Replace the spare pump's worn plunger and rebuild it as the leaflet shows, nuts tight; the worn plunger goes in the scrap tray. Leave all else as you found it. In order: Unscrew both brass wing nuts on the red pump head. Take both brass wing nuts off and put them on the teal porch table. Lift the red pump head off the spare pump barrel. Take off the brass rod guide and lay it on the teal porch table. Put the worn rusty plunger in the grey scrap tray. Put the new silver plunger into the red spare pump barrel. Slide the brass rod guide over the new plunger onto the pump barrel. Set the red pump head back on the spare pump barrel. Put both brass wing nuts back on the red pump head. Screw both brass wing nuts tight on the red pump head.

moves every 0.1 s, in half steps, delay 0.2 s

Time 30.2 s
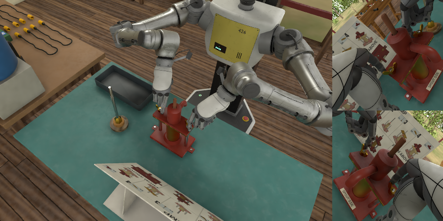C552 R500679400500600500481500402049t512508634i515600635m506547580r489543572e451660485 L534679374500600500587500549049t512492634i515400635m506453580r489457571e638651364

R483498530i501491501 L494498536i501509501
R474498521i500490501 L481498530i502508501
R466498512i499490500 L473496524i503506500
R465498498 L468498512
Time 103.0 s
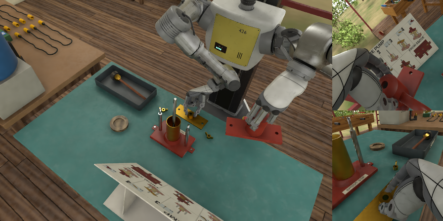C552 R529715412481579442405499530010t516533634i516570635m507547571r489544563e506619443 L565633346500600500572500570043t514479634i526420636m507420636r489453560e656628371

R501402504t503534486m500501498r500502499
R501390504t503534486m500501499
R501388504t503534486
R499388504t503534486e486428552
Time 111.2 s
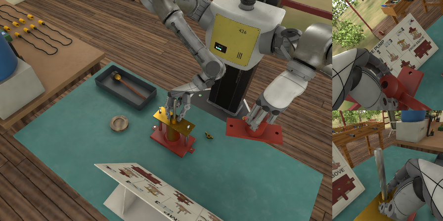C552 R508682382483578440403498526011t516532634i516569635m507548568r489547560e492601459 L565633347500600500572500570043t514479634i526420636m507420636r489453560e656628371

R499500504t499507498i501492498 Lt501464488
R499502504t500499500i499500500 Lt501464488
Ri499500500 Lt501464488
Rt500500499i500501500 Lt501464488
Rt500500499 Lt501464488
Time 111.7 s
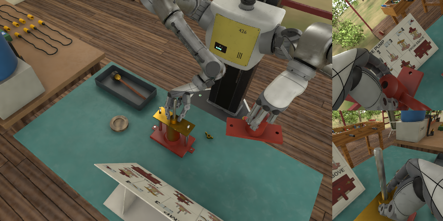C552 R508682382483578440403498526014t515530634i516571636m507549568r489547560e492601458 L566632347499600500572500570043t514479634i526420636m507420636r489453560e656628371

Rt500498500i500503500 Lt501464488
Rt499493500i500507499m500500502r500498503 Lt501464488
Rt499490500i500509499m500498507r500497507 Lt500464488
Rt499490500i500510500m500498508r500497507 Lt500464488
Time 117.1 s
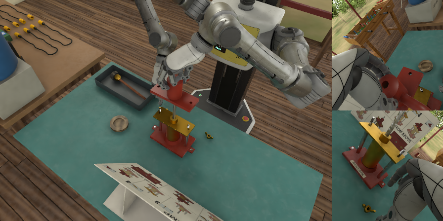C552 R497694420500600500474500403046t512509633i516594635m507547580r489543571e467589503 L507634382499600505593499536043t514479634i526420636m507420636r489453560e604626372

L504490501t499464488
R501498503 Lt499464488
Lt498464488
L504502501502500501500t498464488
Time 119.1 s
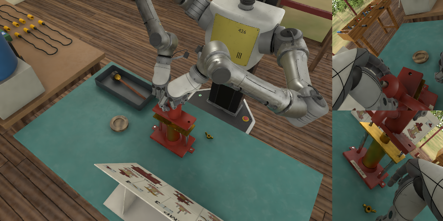C552 R497694420500600500474500403046t512509633i516594635m507547580r489543571e467589502 L508661382498600508594499535043t514479634i526420636m507420636r489453560e610643367

L502494501t498464488
L502500501502500501500t498464488
L502502501504500501500t498464488
L504502501504500501500t498464488
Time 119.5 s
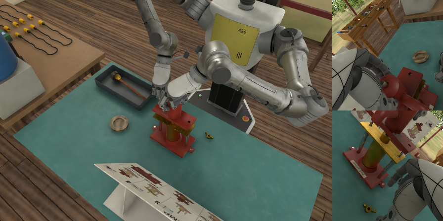C552 R497694420500600500474500403046t512509633i516594635m507547580r489543571e467589502 L508661382498600508594499535043t514479634i526420636m507420636r489453560e610644367

L504502501t498464488
L503502503t498464488
L501502503t498464488
L501502503t498464488
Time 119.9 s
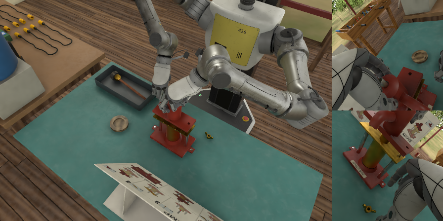C552 R497694420500600500474500403046t512509633i516594635m507547580r489543571e467589502 L508664381497599510594499535043t514479634i526420636m507420636r489453560e611646366

L501504503t498464488
L503502503t498464488
L503502503t498464488
L502502501t498464488
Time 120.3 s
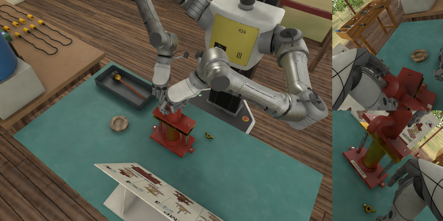C552 R497694420500600500474500403046t512509633i516594635m507547580r489543571e467589502 L508666381498599510594499535043t514479634i526420636m507420636r489453560e611647366

L502502501t498464488
L501502503t498464488
L501502503t498464488
L501500503t498464488
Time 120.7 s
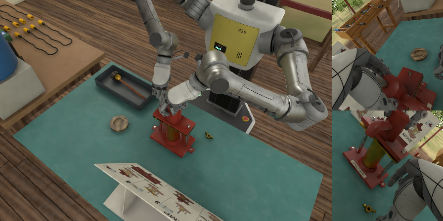C552 R497694420500600500474500403046t512509633i516594635m507547580r489543571e467589502 L508669381498599510594499535043t514479634i526420636m507420636r489453560e612649366

Lt498464488
Lt498464488
Lt498465488
Lt498464488
L501492503t498464489
Lt498464489m500516495
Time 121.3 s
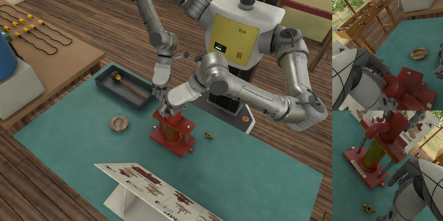C552 R497694420500600500474500403046t512509633i516594635m507547580r489543571e467589502 L508669381498599510594499535043t514480634i526421636m507420636r489453561e612649366

Lt498464489
Lt498464489
Lt498464489
Lt498464489
Lt498464489
Lt498464489
L501498503t498473492i498514497m500512496
L503500503t499490498i499505499m500504499
L503502503t500501500i500499500m500499500
hold
Lt500501500
Li500499500m500499500
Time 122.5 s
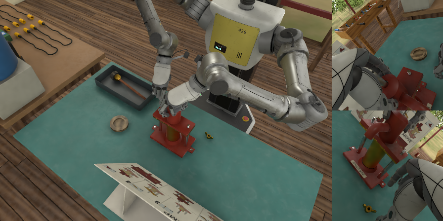C552 R497694420500600500474500403046t512509633i516594635m507547580r489543571e467589502 L508670382497599510594499535047t513481634i526419636m507418636r489453560e612649366

Lt500502500i500497500m500498500
Lt499506500i500494500m500494500r500501503
Lt499507500i500492500m500491500r500501506
Lt499508500i500491500m500491500r500501506
Lt499508500i500491500m499491500r500501505
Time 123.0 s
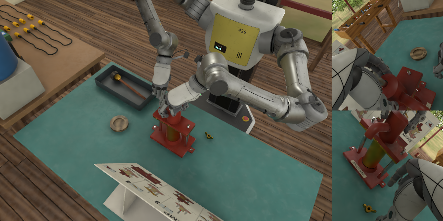C552 R497694420500600500474500403046t512509633i516594635m507547580r489543571e467589502 L508670382498599510594499535062t512488634i526411636m507410636r489454565e612649366

Lt499507500i500493500m499493500r500502504
Lm500497500r500502504
hold
Lr500500501
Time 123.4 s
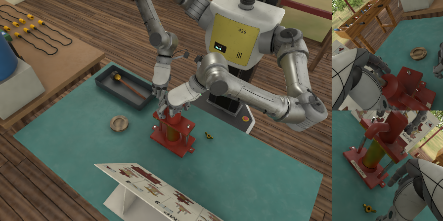C552 R497694420500600500474500403046t512509633i516594635m507547580r489543571e467589502 L508670382498599510594499535077t511495634i526403636m507402636r489457570e612649366

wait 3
L502494501
L502480501
L501462503
L506444502
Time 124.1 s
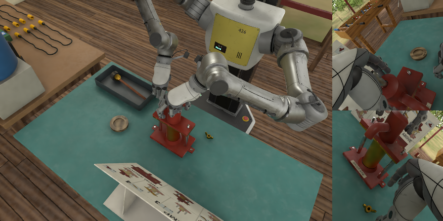C552 R497694420500600500474500403046t512509633i516594635m507547580r489543571e467589502 L508668381498599510594499535078t511496634i526402636m507402636r489457571e612648366

L517438500
L549456492
L582480482
L596494478
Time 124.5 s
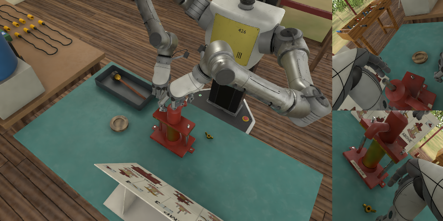C552 R497694421500600500474500403046t512509633i516594635m507547580r489543571e467589502 L515657380497600510594499535078t511496634i526402636m507402636r489457571e615642366

L593500481
L570502486
L545502492
L522500497
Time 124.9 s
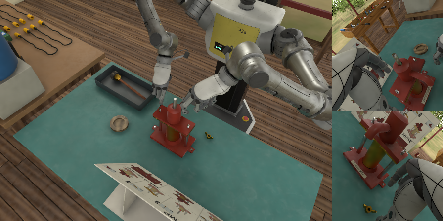C552 R498694420500600500474500403046t512509633i516594635m507547580r489543571e467589502 L531657376497599509594500535078t511496634i526402636m507402636r489457571e633644364

hold
L501500503
hold
hold
hold
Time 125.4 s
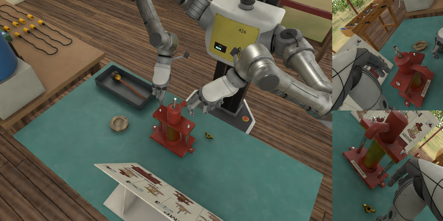C552 R497694420500600500474500403046t512509633i516594635m507547580r489543571e467589502 L534657376498599510594499535078t511496634i526402636m507402636r489457571e635644365

hold
L499498502
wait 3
Lt500501500i498498500m499506498
Lt499506500i495493500m498525490
Lt498510500i493489499m499541471
Lt498512500i493490499m500539457
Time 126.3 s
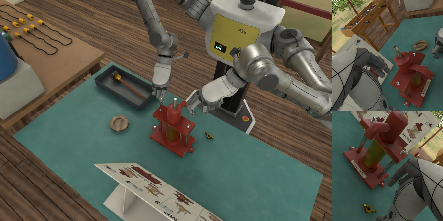C552 R497694420500600500474500403046t512509633i516594635m507547580r489543571e467589502 L534657376498599510594499535076t511498634i524399636m506414632r489457571e635644365

Li498493499m499522463
Li498495499m500508480
Li498499500m501502492
Li497500500m501500494
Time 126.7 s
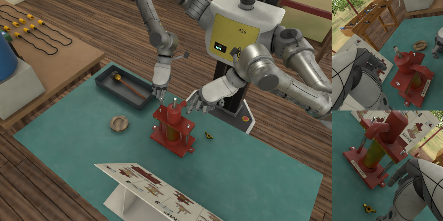C552 R497694420500600500474500403046t512509633i516594635m507547580r489543571e467589502 L534657376498599510594499535074t509510633i519388635m506453586r489457571e635644365

hold
Rt500498501i500503501
Rt499492501i500509501
Rt498486500i500514500
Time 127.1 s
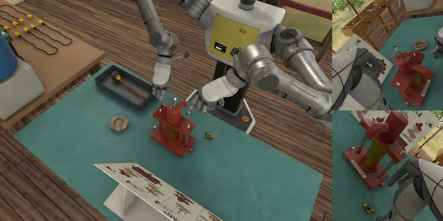C552 R497694420500600500474500403047t512508634i516595635m507547580r489543571e467589502 L534657375498599510594499535074t509510633i516388634m507453580r489457571e635644365

Rt498485499i500513499
Ri500508498
hold
hold
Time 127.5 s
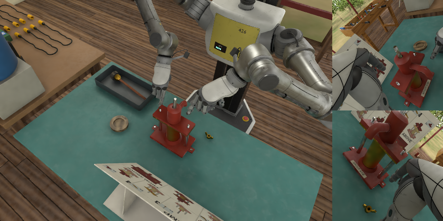C552 R497694420500600500474500403072t509491633i516610635m507547580r489543571e467589502 L534657376498599510594499535074t509510633i516388634m507453580r489457571e635644365

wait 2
R501510503t501504500i500499500 L510514508498490499500t501496501i500506501
R501520503t501507501i500495501 L520532515496482499500t501493501i500509501
R501524503t502509500i500493500 L532548524494474498500t502491501i500511501
R502524501t502509500i500494499 L538560530493468496500t502490500i500510500
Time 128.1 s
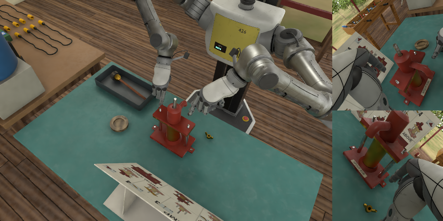C552 R497697420500600500474500403065t509495634i516604637m507547580r489543571e466591501 L536661377497600508591499542066t509506634i516394635m507453580r489457571e638645365

R501522503t502510500 L540572533491464495500t502491500i500510498
R499520502t502510497i500495499 L538582530491466495500t502491497i500510494e511524499
R499518502t503510493i500493496 L530592523493474496500t502491494i500510491e503536499
R500516500t503510490i500490492 L519598517497482497500t502491491i500509491
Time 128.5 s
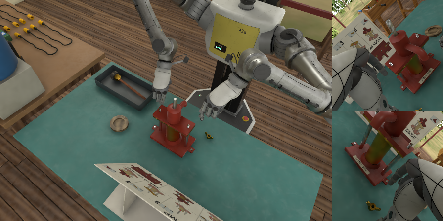C552 R497702421500600500474500403048t512508633i516597636m507547580r489543571e465594498 L544677383499600502577500563046t512493634i516409633m507453580r489457571e643647365

R500510500t502509492i500490490 L511598510498490499500t502491491i500509494
Rt502509495i500491492 L504590506t502491494i501509498
Rt501508498i500491496 L501568503t502491497i501503499
Ri501491499 L501544503i500503500
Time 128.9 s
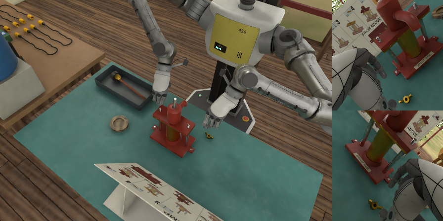C552 R497704420500600500474500403028t515521623i517583625m507547580r489543571e464596496 L547698384499600500571501570027t515480623i517422624m507453580r489457571e644657365

R501498503i500496500 L501520504t501495500i500503500
Rt500502500i500497500 L499504502t498506503i500502500
Rt499495502i501496499 Lt500495499i502511497m500500497r500500498
Rt500505499i502489497m500500497r500500498 Lt500497499i500501500m499500500r500500501
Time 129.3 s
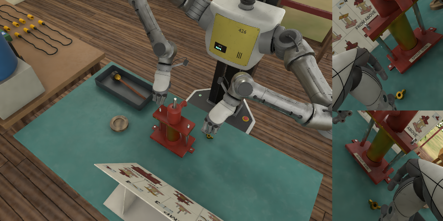C552 R497704420500600500474500403019t516526622i517575624m507547580r489543571e464596496 L547705385499600500571501570020t515476623i517425624m507453580r489457571e645660365

Rt501503499i500500501m500499500r500500501 L501498503t501492497i500503499m499500500r500499500
Ri499504501m500500501r500500501 Lt500499500i499495501m500500502r500500501
R499498502r500500501
Rt500500501 Lt500502501
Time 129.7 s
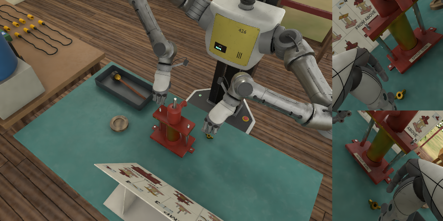C552 R497704420500600500474500403015t516528622i518572624m507547580r489543572e464596496 L547705385499600500571500570013t516470621i518429623m506453580r489456571e645660365

hold
R499500502
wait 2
R501512503500498500500 L502514501
R501528503 L502528501
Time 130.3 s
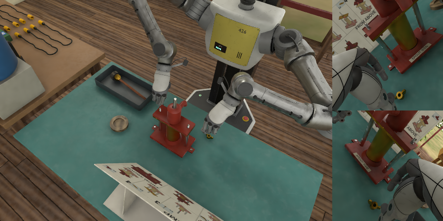C552 R497704420500600500474500403017t516528623i517574623m507547580r489543572e464596496 L547704385499600500571500570017t516472622i517426623m507453581r489457571e645660365

R501538503500498500500 L502538501
R499542502500498500500 L503540499
R501538503e493528478 L502536501
R501532503 L501530503
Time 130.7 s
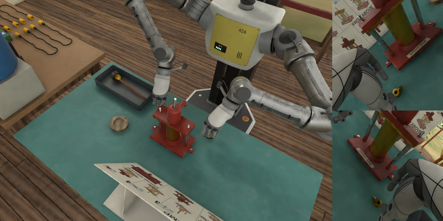C552 R497712420500600500476500403017t516528623i517574623m507547580r489543572e462602493 L548712384500600500571500570017t516472622i517426623m507453581r489457571e646664366

R501526503 L501526503
R499522502 L501524503
R499514502
L501502503
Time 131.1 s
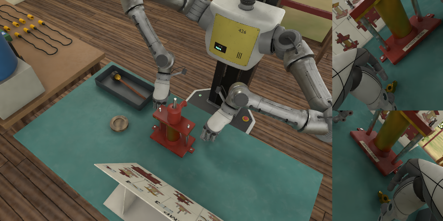C552 R497719420500600500476500403017t516528623i517574623m507547580r489543572e460606490 L548719384499600500571500570017t516472622i517426623m507453581r489457571e646668366

hold
hold
R501498503t500502499i500499500 Lt500498500i500501500
Rt501506499i501495500 Lt501495500i501504500
Rt501505500 Lt501495500
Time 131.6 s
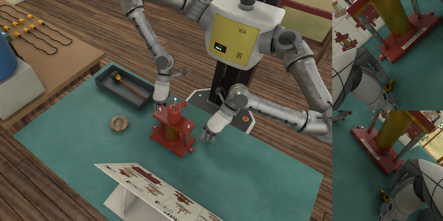C552 R497719420500600500476500403017t516528623i517574623m507547580r489543572e460607489 L548719384499600500571501570017t516472622i517426623m507453581r489457571e647668367

Rt501504500i501495500 Lt501495500i500504500
Rt501504500i500495500 Lt501495500i500504500
Rt501504500i500495500 Lt501495500i500504500
Rt500504500i500495500 Lt501495500i501504500
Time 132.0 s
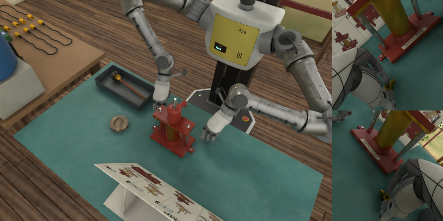C552 R497719421500600500476500403008t517534622i519568623m507547580r489543572e460607489 L548719384499600500571500570008t517466622i518430623m507453580r489457571e647668367

Rt500501500i500495500 Lt501495500i501505500
Rt500502499i500498499r500500499 Lt500498499i500501499
Rt500504498i501496497m500500497r500500497 Lt500496498i500504498m500500498r500500498
Rt500505499r500500497 Lt500495498m500500496r500500497
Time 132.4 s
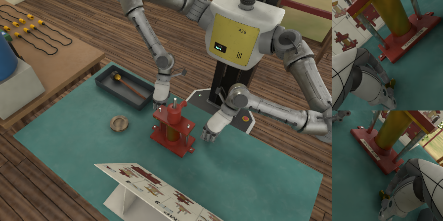C552 R497719420500600500476500403003t517536622i519564624m507547580r489543571e460607489 L548719384499600500571500570003t518462622i519433624m507453580r489457571e647668367

Rt501505499i501496499m500500496r500500497 Lr500500497
Rm500500497r500500497 Li501504499m500500497r500500497
Rm500500497r500501497 Lm500500497r500499497
Lm500500497
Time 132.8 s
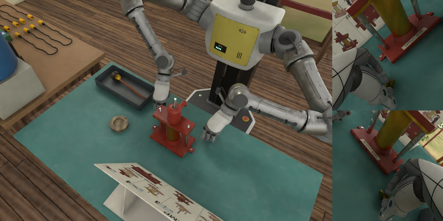C552 R497719421500600500476500403003t517537622i519564623m507547576r489544567e460607489 L548719384499600500571501570002t518461622i518434623m507453576r489457568e647668367

R499498502 L499498502r500499498
R499484502500498500500 L500482500500504500500
R501464503t501506498i501494497m500500498r500501498 L500462500500506500500i500504498
R501436503t500505499i500495498m500500497r500501497 L501436503500508500500t500495498i500505498m500500499
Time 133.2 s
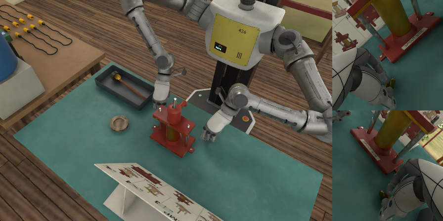C552 R497718421500600500477500403002t518537622i519564624m507547574r489544565e460606490 L548718384500600500572500569002t518461622i519434624m507453573r489455565e647668366

R501416503500498500500t500504499i500496498e526432534 L501416503500512500500m500499498r500499498
R502404501500496500500 L501404503500514500500t500496499i500504499
R502400501500496500500t501505498i501495498m500501499 L501402503500514500500t500495499i501505498
R502398501t501506498i501494498m500501498r500501499e503468565 L499400502500514500500t500494498i501506497m500500498r500500499
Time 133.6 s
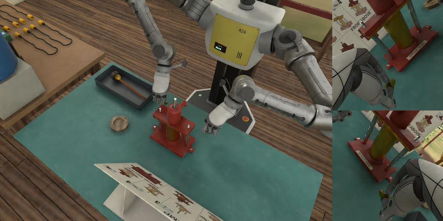C552 R497701421500600500478500402002t517537622i519564624m507547571r489545562e465593498 L548701384499600500578501563002t518461622i518434624m507452572r489454563e648657366

R500398500500496500500t501507498i501493497e493486563 L498398499501514498500t500494498i501507497m500500497r500500498
R498402493t501508497i502492496m500500498r500501498 L491402497501514498500t500493497r500499498
R499406478501496498500t501509497i502491496 L479408493500514500500t501492497i502508496
R496430450t501509497 L454430480500512500500t501491497i502509496
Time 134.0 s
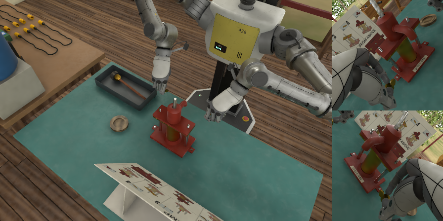C552 R497680420499600499480499402003t517537622i519564624m507548569r489547561e466586511 L547680384500600500584500554002t518461622i518434624m507452569r489454561e648646366

R492456423t501509497 L431454468500508500500t500494498i501506497m500499499
R490482406t501509497e513512426 L416480461t500495498
R493496404e515518420 L414496460t501494498
R495508422e511524430 L431508468t500493498i501507497
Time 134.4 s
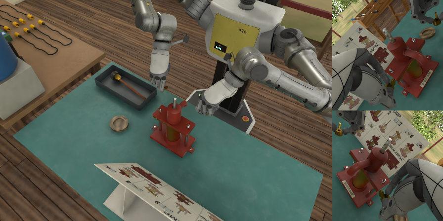C552 R495669404500600501482501402002t518538622i519564624m507548568r489547560e468587504 L533669378501600501587499549002t518461622i518434624m507451568r489453561e635643365

R495516446e506524445 L450516479t500492497i501508496
R499520472 L472522490t501491497i502509496
R500524494 L490526499t501491497
R501516503t501507497i501492496 L501516503t500493497i501508496
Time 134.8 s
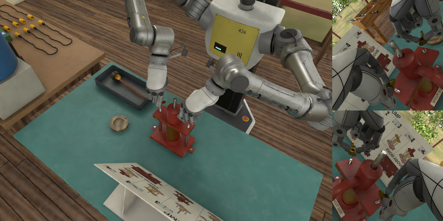C552 R494672391500600501482501402002t518538622i519564624m507548568r489547560e469591493 L521672372501600500587499549002t518461623i518434624m507451568r489453561e625645365

Rt501504498i501495497 Lt500496498i500505498
R501500503i500496498m500500501r500499501 Lt500497498i500504498m500501501r500501501
Rt501504499m500500502r500499502 L500500500i501504498m500501502
Rr500499502 Lt500496499m500501503r500501502
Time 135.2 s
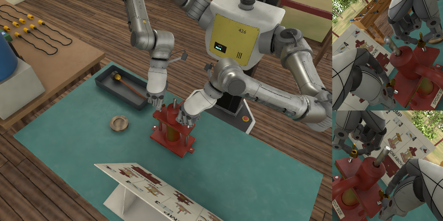C552 R494674391500600500481500402003t518537622i519564624m507548568r489546560e469592492 L522674372500600500587500549002t518461622i518434624m507451568r489454561e625646364

R499504502m500500502 L501504503t500496499
R499508502 L503508503
R501510503 L501510503
R501510503 L501510503
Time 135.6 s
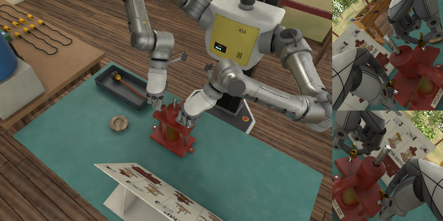C552 R494676391500600500481500402003t518538622i518564624m507548571r489545562e469592492 L522676372500600500587500549002t518461622i519434623m507452571r489455563e625647364

R499510502 L501508503
R499510502 L501508503
R501508503 L501508503
R501508503 L501510503
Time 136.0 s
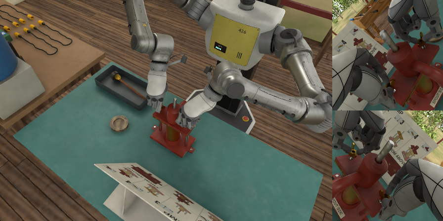C552 R494678391500600500481500402003t518538622i518564624m507548571r489545562e469593491 L522678372500600500587500549002t518461622i519434623m507452571r489455563e626648364

R501508503 L501510503
R499506502
Rt501505498i501495498r500500501
Rt501506498i501494498m500500499 Lt500495498i500505498
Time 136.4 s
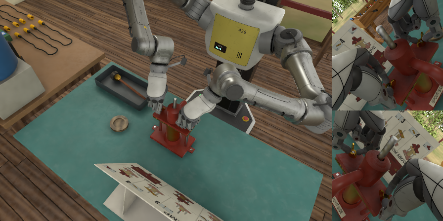C552 R494680391500600500482500402002t518537622i519564624m507548571r489545562e469593490 L522680372500600500587500549002t518461622i519434623m507452571r489455563e626649364

Rt501507498r500500499 Lt501494498m500500499r500500499
R499498502t501508498i501493497m500500498r500501498 Lt500493498i501506498m500500498r500499499
Lt500493498m500499498r500499498
Rm500500498r500501499 Lt500493498m500499498
Rr500500499 Lt500493498
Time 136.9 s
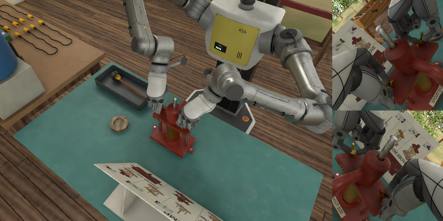C552 R494679391500600500482500402002t518538623i519564624m507548569r489546561e469594490 L522680372500600500587500549002t518461622i519434623m507452569r489454561e626649364

Rt501506497 Lt500494498
Rt500503499i500497499 Lt500498499i500502499
Rt500499500i500501500m500500501r500500501 Lt500501500i500499500m500500501
hold
R501500503t500499500i500502500 Lt500501500
Rt500497500i500503500m500499503r500499503 Lt500502500i500498500
Rt499494500i499506500m500500506r500499505 Lt499503500i499497500
Rt499491500i499508500m500499508r500499506 Lt499508500i499494500m500501502r500501502
